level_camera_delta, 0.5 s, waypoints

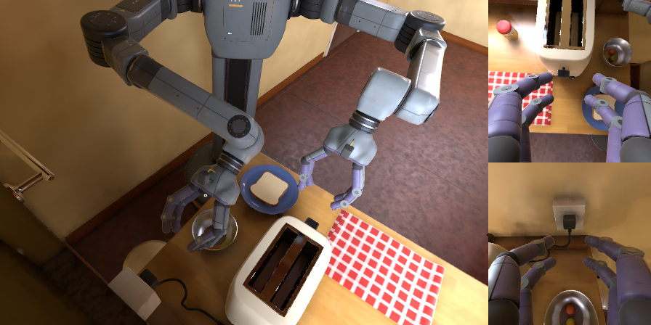R -87 626 277, -49 53 -69, -81 0 58, 52, tips 22 -35 176, 22 36 176, -22 35 176, -22 -35 176. L 240 581 384, -28 88 -38, -83 -2 56, 69, tips 22 49 176, 22 -39 176, -22 -39 176, -22 39 176. Camera 820, 6 78 62, 100 -8 0

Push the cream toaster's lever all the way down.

R506494508500500500499t500499500i500500500m500499500r500500500 L496532482496503500479t500487500i500503500m500503500r500497500
